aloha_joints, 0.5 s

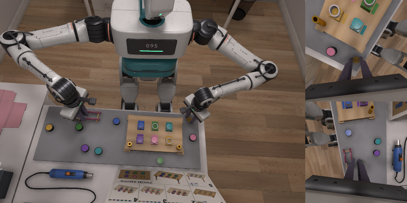R joints 108 70 -101 122 98 -92 -19, 373 -303 132, 0 0 -100, 94 -33 0, 13. L joints 74 57 -85 129 78 -89 15, 343 212 27, 0 0 -100, -83 -56 0, 28. Torso joints 301. Base. Camera 706 -35 989, -43 5 -90, 2 100 5
[1.292, 0.998, -1.481, 2.247, 1.363, -1.549, 0.262, 0.22, 1.877, 1.217, -1.761, 2.127, 1.711, -1.599, -0.333, 0.10, 0.301, 0.000, 0.000, 0.000]

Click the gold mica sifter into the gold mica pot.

[1.347, 0.979, -1.433, 2.245, 1.445, -1.607, 0.273, 0.14, 1.877, 1.218, -1.761, 2.126, 1.710, -1.599, -0.334, 0.10, 0.301, 0.000, 0.000, 0.000]
